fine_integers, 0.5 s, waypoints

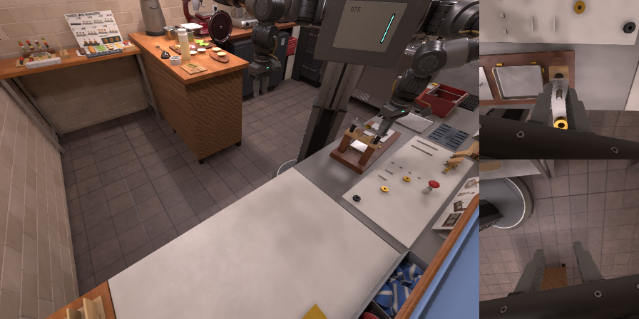R 432 -350 1182, 0 0 -100, 89 -45 0, 42. L 393 166 1083, 0 1 -100, 69 -72 0, 21. Base. Camera 1214 -164 1580, -66 -24 -71, -34 94 0
43151,-35034,118231,-26701,-16525,-42,4155,39263,16613,108304,-29123,-11643,-26,2071,0,0,0

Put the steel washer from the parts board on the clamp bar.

43177,-35041,118215,-26697,-16523,-38,4155,39317,16643,109668,-29091,-11705,-17,2783,13,0,-3
